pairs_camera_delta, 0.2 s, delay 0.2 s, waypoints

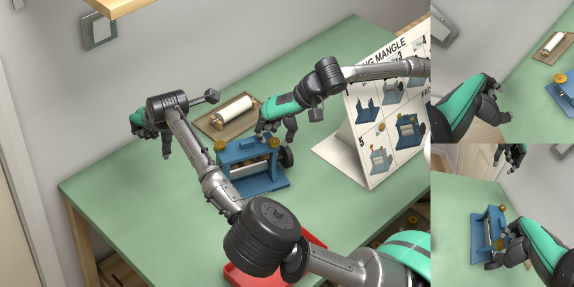R 136 -7 1455, 0 71 70, -98 -15 15, 21, tips 15 22 124, 15 72 126, 6 43 74, -10 41 66, -21 39 60. L -120 0 1362, 0 71 70, 43 63 -64, 32, tips 15 -15 124, 15 -79 125, 6 -44 74, -10 -40 66, -22 -39 60. Base. Camera 1967, 1 -71 -70

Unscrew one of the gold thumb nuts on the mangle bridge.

R: position x=+0 y=+0 z=+1 rotation rx=-0.2 ry=+9.6 rz=+9.4 grip=-1 thumb thumb_x=+0 thumb_y=+1 thumb_z=+0 index index_x=+0 index_y=+0 index_z=+0 middle middle_x=+0 middle_y=+0 middle_z=+0 ring ring_x=+0 ring_y=+0 ring_z=-1 little little_x=+0 little_y=+0 little_z=+0 | L: grip=+1 thumb thumb_x=+0 thumb_y=+0 thumb_z=+0 index index_x=+0 index_y=+1 index_z=+0 middle middle_x=+0 middle_y=+0 middle_z=+0 ring ring_x=+0 ring_y=+0 ring_z=-1 little little_x=+0 little_y=+0 little_z=+0 | base forward=+0 left=+0 turn_left=+0.0
